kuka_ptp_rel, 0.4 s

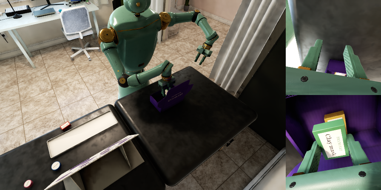R joints 65 8 -58 95 89 -138 116, 531 -17 771, 20 -1 -98, 1 100 -1, 47. L joints 74 86 -69 110 131 -87 -46, 432 386 819, 0 -37 -93, 100 -1 0, 40. Torso joints 199. Base. Camera 1068 -556 1578, -57 35 -74, 54 84 -2

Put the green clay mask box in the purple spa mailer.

R: PTP_REL {A1 3.01, A2 -11.20, A3 -1.23, A4 -14.29, A5 -7.53, A6 6.13, A7 -4.87}
R: GRIP(37.0)
L: PTP_REL {A1 0.04, A2 -0.03, A3 0.02, A4 0.13, A5 -0.07, A6 -0.04, A7 0.20}
